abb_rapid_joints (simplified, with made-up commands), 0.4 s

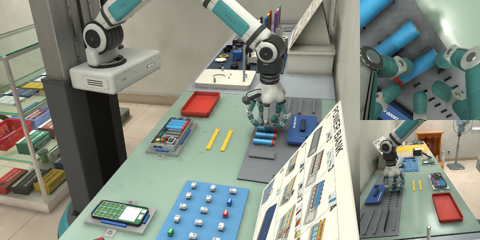R joints -1 47 83 7 51 -102, 678 37 799, -2 9 -100, -16 98 9, 32, tips 0 -27 143, 36 -8 146, 13 18 142, -13 18 143, -33 -8 146. Torso joints 597. Base. Camera 972 -1015 1343, -46 77 -44, 87 48 -7
MoveAbsJ [-1.3,46.7,82.8,6.6,51.5,-102.3], v10, fine, tool0;
g_MoveTo 32.2;
Set_thumb [0.0,-26.9,143.2];
Set_index [36.3,-8.0,146.5];
Set_middle [13.5,18.4,142.4];
Set_ring [-13.2,18.4,142.8];
Set_little [-33.4,-8.0,146.5];
Set_torso [597.3];
Set_base [0.0,0.0,0.0];

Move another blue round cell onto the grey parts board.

MoveAbsJ [-1.3,46.9,82.8,6.6,51.2,-102.3], v10, fine, tool0;
g_MoveTo 39.4;
Set_thumb [0.0,-31.4,145.2];
Set_index [29.4,-9.0,144.5];
Set_middle [17.4,23.9,144.4];
Set_ring [-17.2,23.9,144.8];
Set_little [-27.8,-9.1,144.4];
Set_base [0.1,0.0,0.0];
